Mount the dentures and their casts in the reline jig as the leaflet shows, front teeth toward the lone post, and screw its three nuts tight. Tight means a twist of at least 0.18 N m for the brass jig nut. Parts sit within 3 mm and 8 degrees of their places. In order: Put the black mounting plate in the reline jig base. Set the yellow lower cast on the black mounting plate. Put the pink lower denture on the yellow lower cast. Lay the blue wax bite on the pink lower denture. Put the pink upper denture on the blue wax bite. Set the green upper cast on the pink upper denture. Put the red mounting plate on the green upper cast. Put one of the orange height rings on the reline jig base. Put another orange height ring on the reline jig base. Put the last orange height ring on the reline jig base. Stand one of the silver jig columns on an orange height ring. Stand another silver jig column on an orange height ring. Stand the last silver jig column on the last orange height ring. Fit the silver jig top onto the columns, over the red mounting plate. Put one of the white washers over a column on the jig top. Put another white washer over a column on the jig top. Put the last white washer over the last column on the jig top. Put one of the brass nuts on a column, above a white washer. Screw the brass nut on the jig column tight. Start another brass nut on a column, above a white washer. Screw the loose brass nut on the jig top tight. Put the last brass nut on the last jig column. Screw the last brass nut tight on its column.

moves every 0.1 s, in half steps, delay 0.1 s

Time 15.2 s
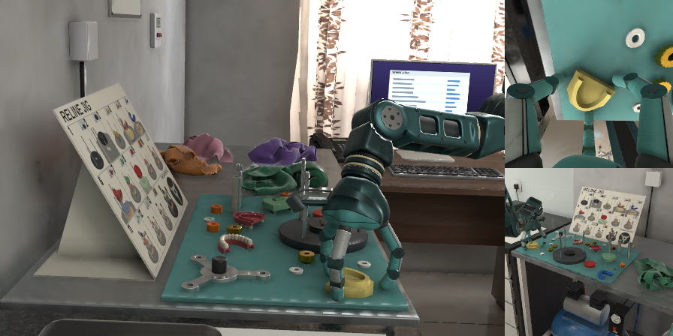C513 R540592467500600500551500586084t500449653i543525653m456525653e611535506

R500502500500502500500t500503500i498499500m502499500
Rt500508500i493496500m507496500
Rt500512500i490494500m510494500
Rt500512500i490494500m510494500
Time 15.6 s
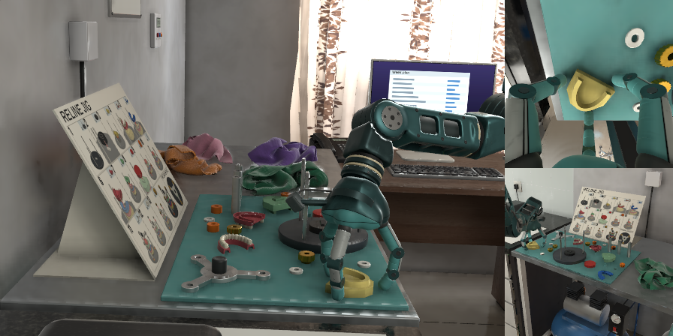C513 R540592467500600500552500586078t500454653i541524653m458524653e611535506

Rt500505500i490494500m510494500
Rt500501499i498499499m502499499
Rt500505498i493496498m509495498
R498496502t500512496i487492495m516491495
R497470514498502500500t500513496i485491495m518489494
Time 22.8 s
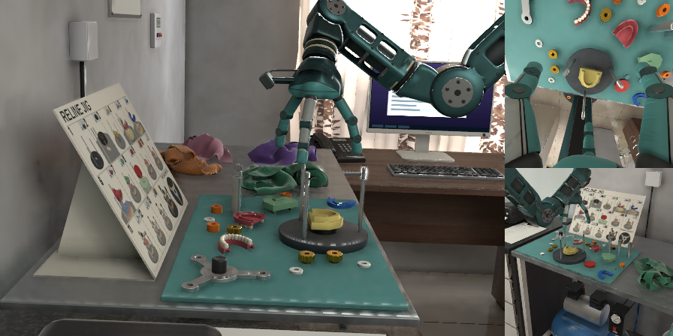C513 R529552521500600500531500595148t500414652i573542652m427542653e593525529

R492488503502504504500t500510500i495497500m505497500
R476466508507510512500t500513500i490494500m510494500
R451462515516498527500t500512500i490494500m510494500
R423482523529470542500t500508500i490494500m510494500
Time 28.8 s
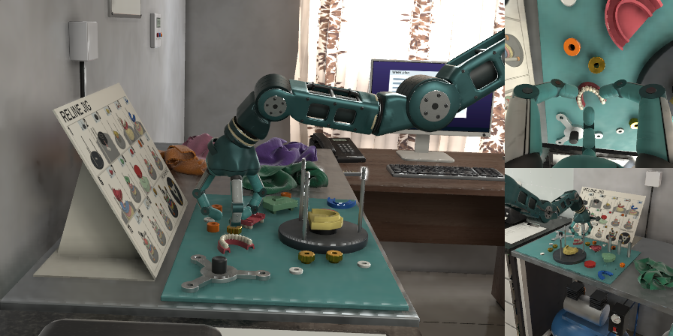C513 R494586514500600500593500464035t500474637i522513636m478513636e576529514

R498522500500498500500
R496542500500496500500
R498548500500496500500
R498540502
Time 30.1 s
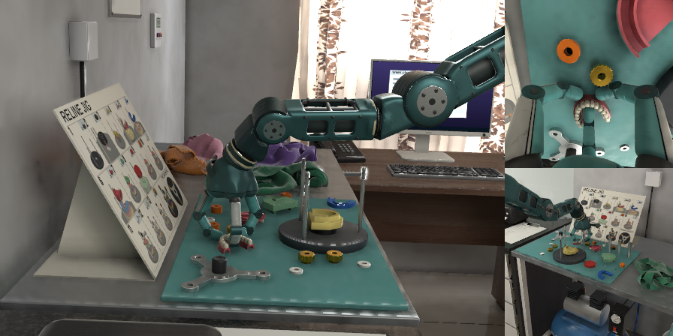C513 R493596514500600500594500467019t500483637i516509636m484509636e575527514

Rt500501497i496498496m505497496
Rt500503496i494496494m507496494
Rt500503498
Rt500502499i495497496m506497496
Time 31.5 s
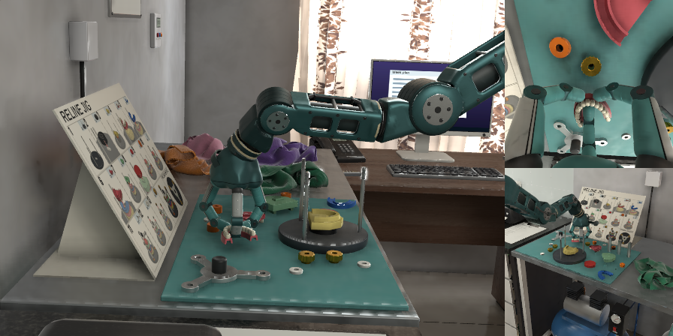C513 R496590513500600500588500453016t500484635i514508636m485508636e577531513

R542512475500558498500t500502498i494497496m507496495
R523542488502534500500
R510542497502516498500i494497496
R502524498i494497496
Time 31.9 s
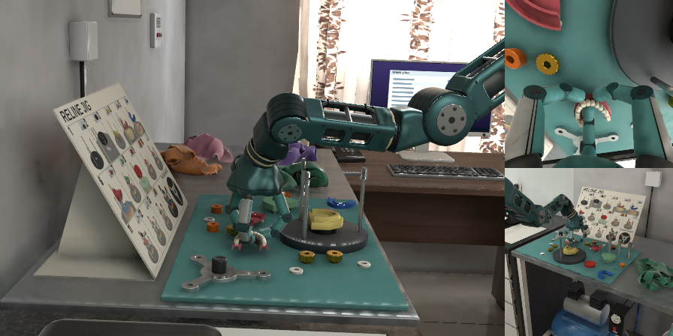C513 R504594509500600500566500424015t500485635i514508636m485508636e580534508

Ri494497496
R500502500i494497496
Ri494497496
Ri494497496
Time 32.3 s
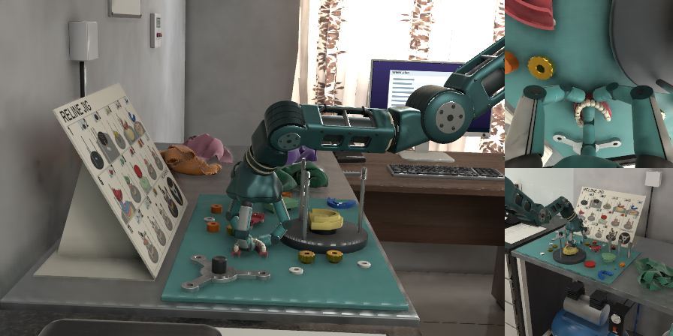C513 R504596509500600500565500424015t500485635i514508636m485508636e580533507

Rt500501500i496499498m505498497
Rt500501500i499499499m502499499
Rt500499500i501500500m499500500
Rt500498500i501501500m499501500
Rt500497500i502501500m498501500
Rt500496500i504502500m496502500
Rt500492501i508504500m493504500
Rt500492501
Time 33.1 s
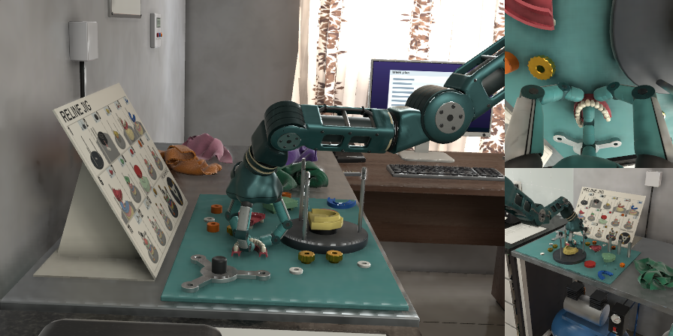C513 R503596509500600500565500424020t500482635i516509636m483510636e580533507

hold
hold
hold
hold
R500496500500498500500
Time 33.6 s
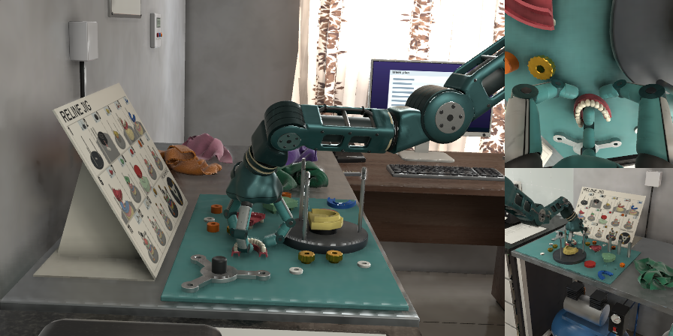C513 R504596509500600500565500424035t500474636i522513636m478513636e580533507

R500472498500492500500
R498448498500480500500
R492450499500452500500
R488470501500424500500
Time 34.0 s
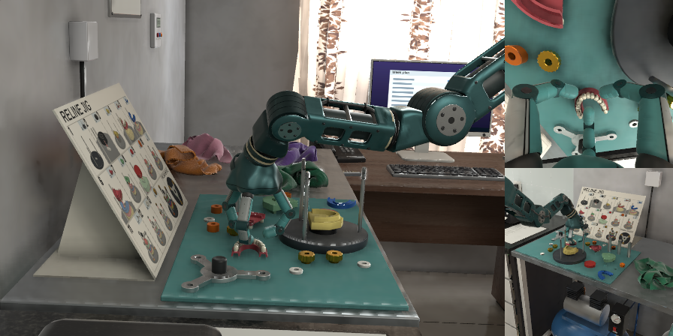C513 R503590508500600500570500429035t500474636i522513636m477513637e581534508

R488486503500422500500
R490494503500436500500
R494500502498464500500
hold
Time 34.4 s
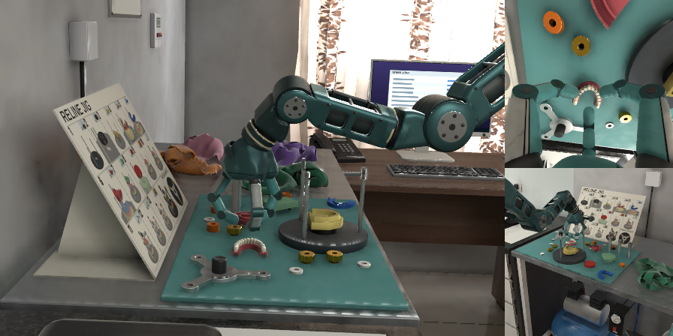C513 R501586509500600501596500473035t500474636i522513636m477513637e583538512

hold
hold
R502522500500500500500
R502544502500498500500
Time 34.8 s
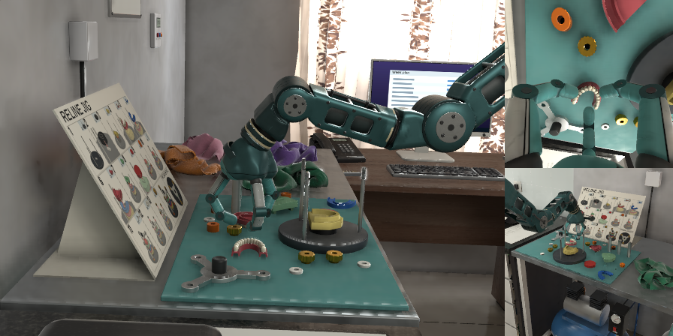C513 R501586509500600500598500478035t500474636i522513636m477513637e583538512

R500550502
R500540500
R500524500
hold
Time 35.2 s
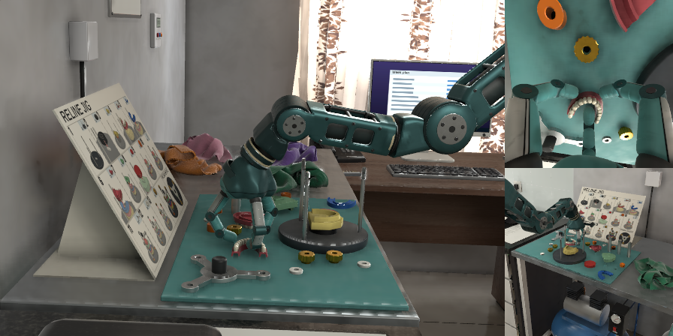C513 R501595509500600500598500479035t500474636i522513636m477513637e583539513

R500500500
hold
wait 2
R498500500
hold
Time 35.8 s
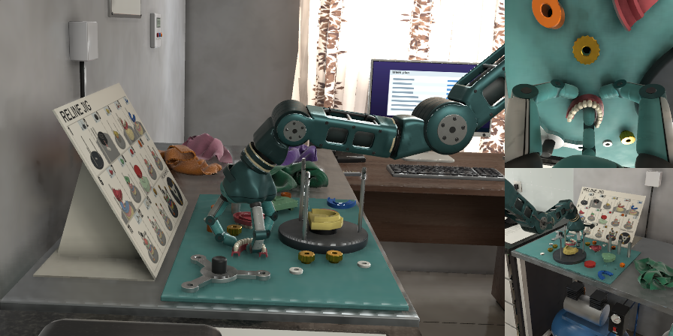C513 R501596509500600500598500479035t500474636i522513636m478513636e584539513

hold
hold
Rt500507500i496497500m505497500
Rt500512500i491495500m509495500
Rt500512500i490494500m510494500
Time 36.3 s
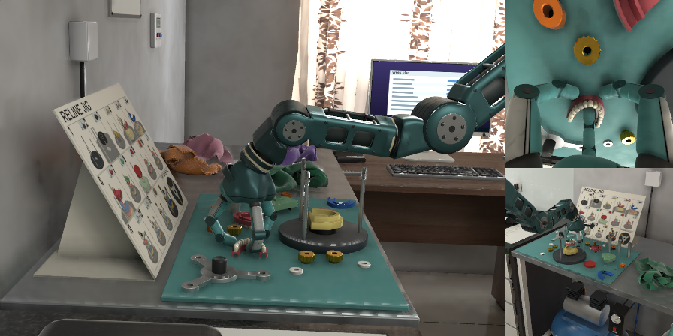C513 R500596509500600500598500479030t500477636i521512636m479512636e583539513

Rt500499500i499500500m501500500
Rt500500499i497498498m503498498
Rt500503497i495497496m506496495
R500500500t500506497i493496496m508495495
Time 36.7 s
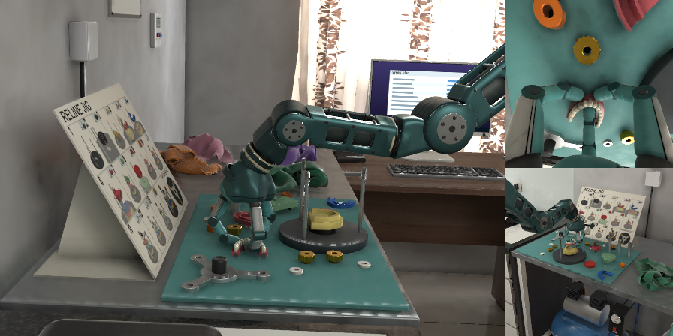C513 R501596509500600500598500479018t500482636i515509635m485509636e583539513

Rt500504498
Rt500503499i496498498m506497497
hold
Ri496498497
Rt500503498m507496496
hold
R500496500
R500486500i495498497e500488500
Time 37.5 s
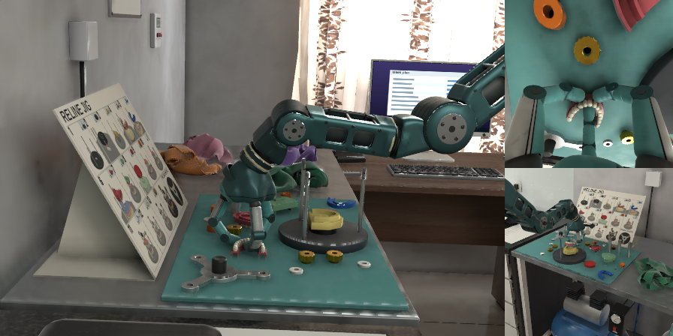C513 R500596509500600500598500479016t500484636i514508635m485509636e583539513

R500472500m507496495e500470500
R500458500m508496495e500458500
R502448500e500458500
R500450500m508496494e500460500
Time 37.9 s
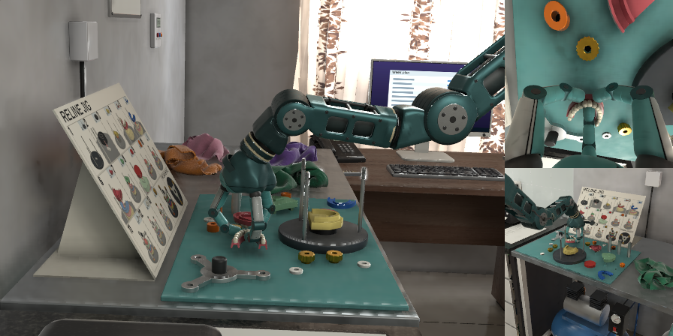C513 R500591509500600500598500479015t500485635i513508635m485509636e583533513

R500458500i495498498e500460500
R500460500i495498498e500460500
R500460500i495498498e500460500
R500462500i495499498e500460500
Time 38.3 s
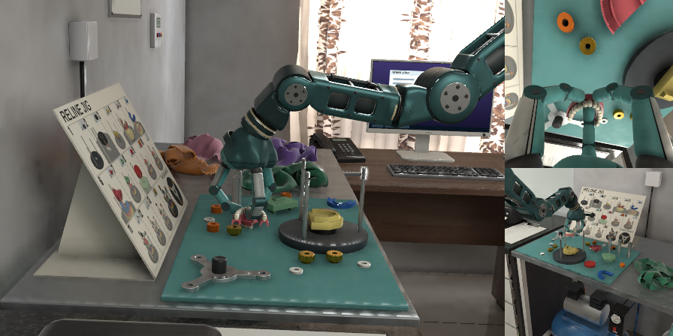C513 R501580509500600500598500479015t500485635i513508635m485509636e583525513

R500462500i495499497m508495494e500460500
R500458500i495499497e500460500
R500460500i495499497e500460500
R500466500i495499497e500460500
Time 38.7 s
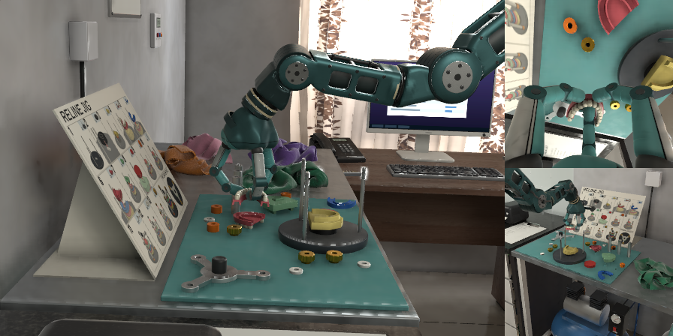C513 R501572509500600500598500479015t500485635i513507635m485509636e583516513

R500476500i495499497e500462500
R500488500t500502499i495499497e500478500
Ri495499497e500494500
Ri495499497
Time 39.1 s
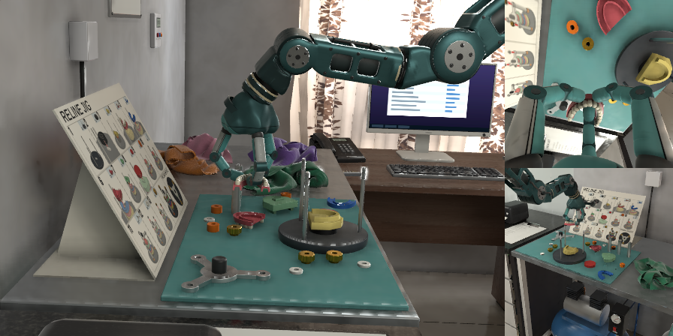C513 R501566509500600500598500479015t500485635i513507635m485509636e583509513

R500498500i495499497
Ri495500497
R502496502500502500500i495500497
R515472507502516500500i495500497
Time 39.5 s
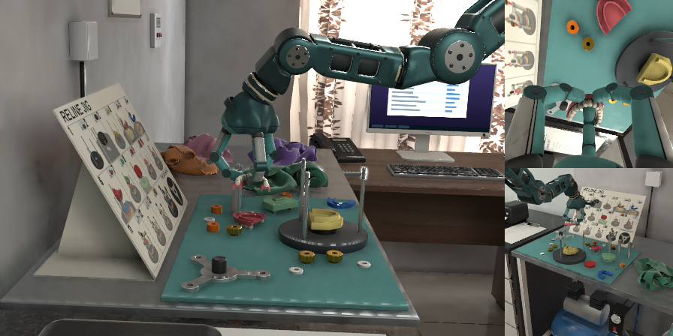C513 R500566509500600500598500479015t500485635i513507635m485509636e583509513

R531444514504532500500i495500497
R552432521502556500500i495500497
R570434525502576500500i495500497m509495493
R580450527500590500500i495500497
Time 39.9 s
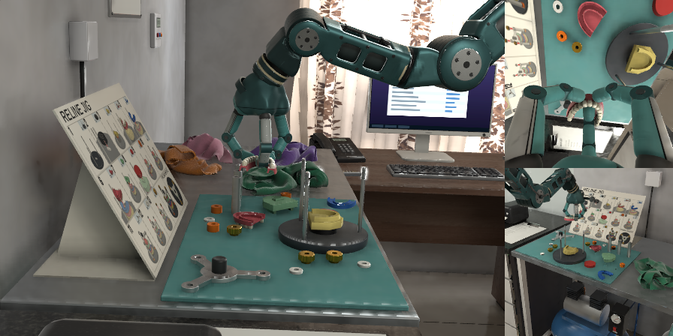C513 R507557512500600501590501457015t500485635i513508635m485509636e587513512

R582470527498596500500i495500498
R582496527498598498500t500502500i495500498
R582518527498598500500i495500498
R582542529497586518500i495500498
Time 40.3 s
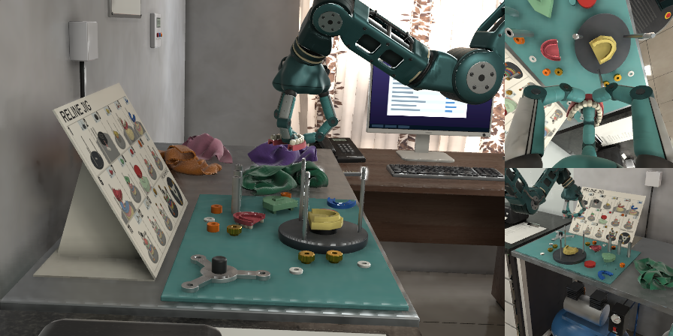C513 R524550518499600500542500409015t500485635i513508635m485509636e593517511

R582562529500572534500i495500498
R570580523499552518500i495500498
R545592517495532492500i495500498
R521590511494520476500i495500498
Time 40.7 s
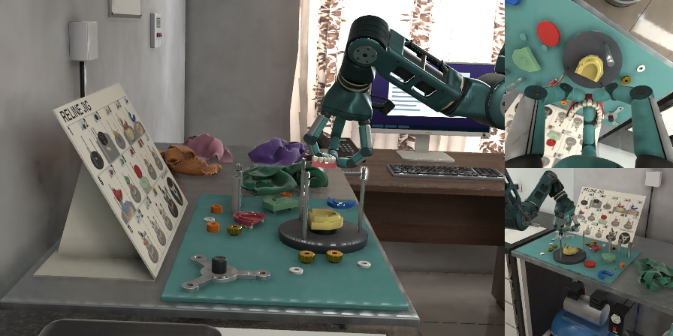C513 R540563523483599502489501401015t500485636i513508635m485509636e609528514

R504578506496512472500i495501498
R496546500497504480500i495501498
Rt500501499i495501498
Ri495501498
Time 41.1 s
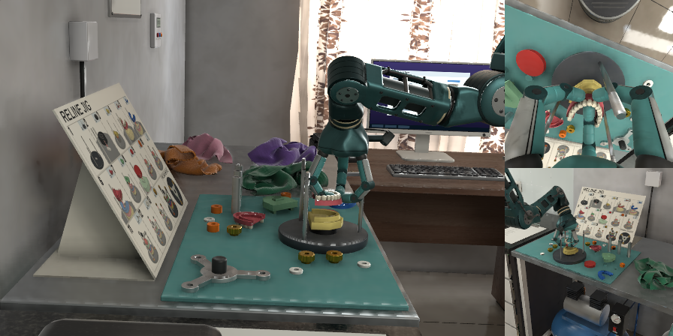C513 R543579525500600500479500402015t500485636i513508636m485509636e605526515

Ri495501498
Ri495501498
Ri495501498
R496502502i495501498
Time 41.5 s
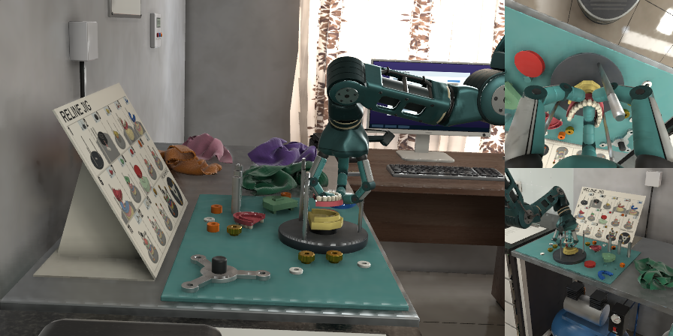C513 R544578525500600500480500402015t500485636i513508636m485509636e605526515

Ri495501498
Ri495501498
Ri495501498
Ri495501498
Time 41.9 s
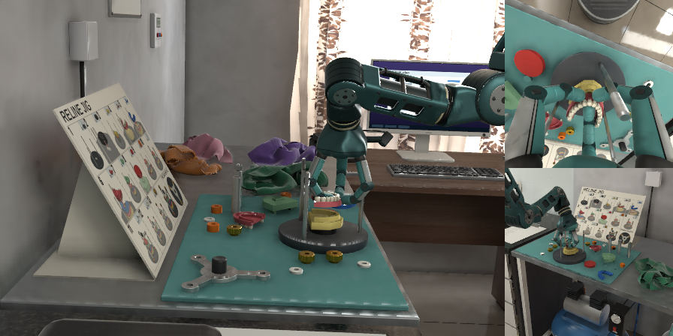C513 R543579525500600500480500402015t500485636i513508636m485509636e605526515

Ri495501498
R498510498i495501498
R500526496500502500500i495501498
R500534496i495501498
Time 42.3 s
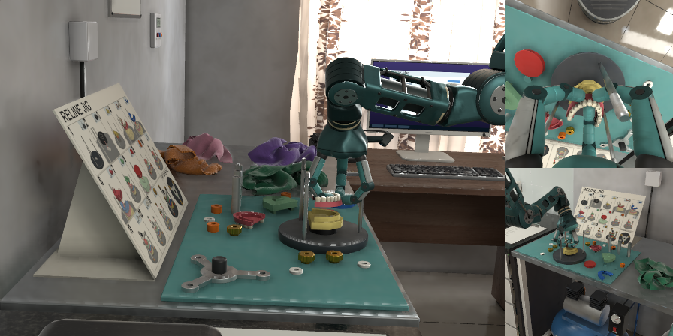C513 R543579525500600500480500402015t500485636i513508636m485509636e605526515

R500528498500502500500i495501498
R500516500i495501498
Ri495501498
Ri495501498
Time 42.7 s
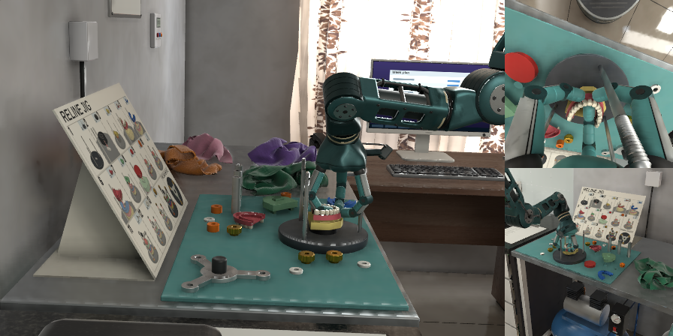C513 R543585524500600500478500402015t500485636i513508636m485509636e605526515

Ri495501498
Ri495501498
Ri497501499m505497497
Rt500501500i499500500m501500500
Rt500499500i501500500m499500500
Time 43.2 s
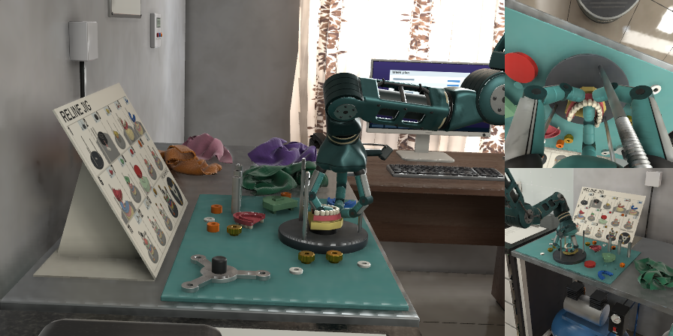C513 R543585524500600500478500402015t500485636i513508636m485509636e605526515

Rt500498500i502501500m498501500
Rt500497500i503502500m498501500
Rt500496500i504502500m497502500
Rt500491500i508505500m493504500
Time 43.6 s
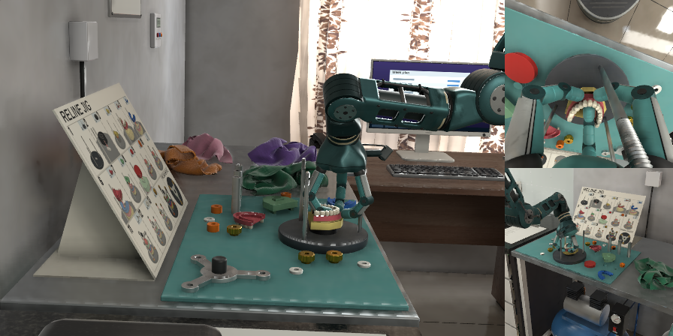C513 R543585524500600500478500402019t500482636i515509636m484509636e605526515

hold
hold
Rt500498501i502501501
hold
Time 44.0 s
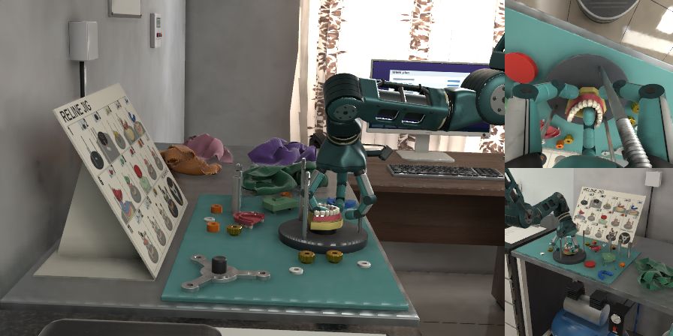C513 R543585524500600500478500402035t500474636i522513636m477513636e605526515

hold
R500486500
R500458498
R500434498503500512500
R502420498504498534500
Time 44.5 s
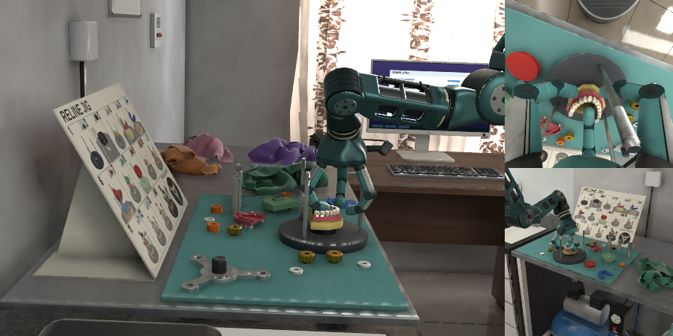C513 R543581524500600500478500402036t500474637i522513637m477513636e605526515

R506412502507494542500
R509406507511474521500
R505412522516462495500
R504450556509482485500
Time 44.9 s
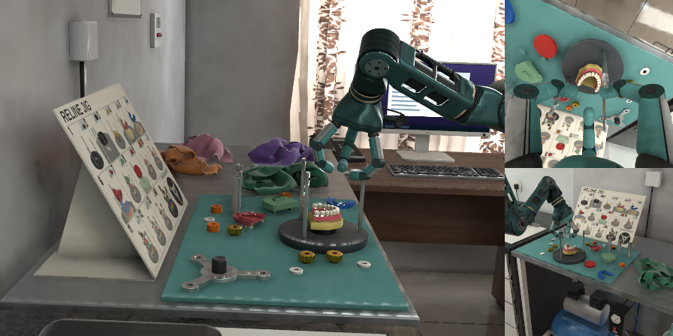C513 R543562525478598504487501401036t500474637i522513637m477513636e614530515

R506490588501510488500
R511514603497524490500
R513518605495530492500
R513522603495532492500
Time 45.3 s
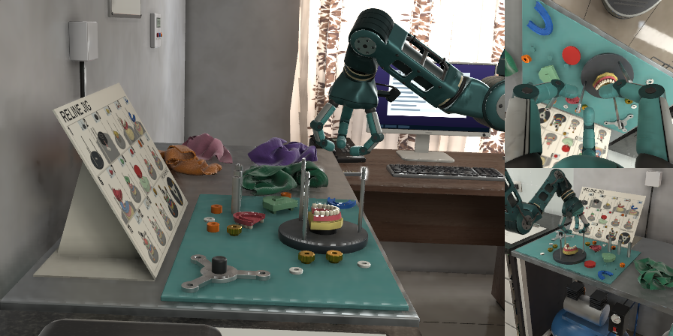C513 R545557541488599506487505401036t500474637i522513637m477513636e610529520

R513530597495532490500
R508548588493530490500
R505564578493528492500
R506578566495526492500
